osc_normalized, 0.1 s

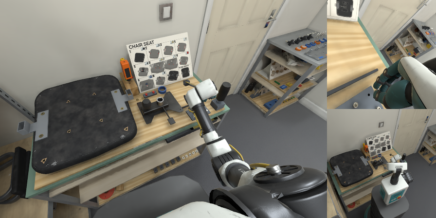R 500 -434 87, 4 -6 -100, 62 -78 7, 1, tips 15 38 125, 24 54 126, 6 54 126, -10 41 59, -21 40 53. Base. Head -20 50. Camera 73 -31 677, 59 -22 -78, -34 -94 0

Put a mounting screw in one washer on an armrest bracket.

[0.016, 0.053, 0.082, 0.000, 0.000, 0.088, 1.00, 0.000, 0.000, 0.000, 0.000, 0.000, 0.000, 0.000, 0.000, 0.000, 0.000, 0.000, 0.000, 0.000, 0.000, 0.000, 0.000, 0.000, 0.000, 0.000, 0.000]
